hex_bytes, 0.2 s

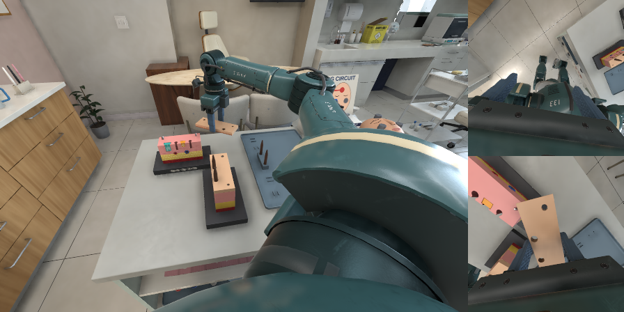R -63 347 597, 0 100 0, 41 0 91, 56. L -260 -7 -47, 0 100 0, 62 0 79, 110. Base. Head -52 40. Camera 1381, 0 64 77, 100 0 0

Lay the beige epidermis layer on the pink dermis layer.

91A7228008087FF63D9EC800800800800800800000800800800800800
